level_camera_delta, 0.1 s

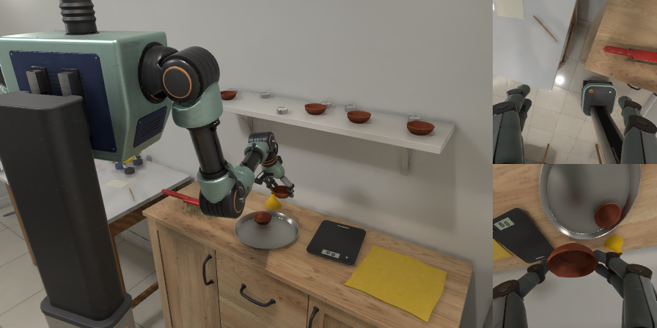R 113 643 1143, 31 91 28, -69 1 73, 63, tips 0 -44 145, 12 34 146, -12 38 146. L -512 561 1324, 0 100 0, 94 0 -35, 126, tips 0 75 145, 12 -74 147, -12 -74 147. Base. Camera 834, -1 43 91, 100 2 0

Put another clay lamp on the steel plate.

R504542507501515499485t500511499i500491498m500492499 L500500500 B500500500
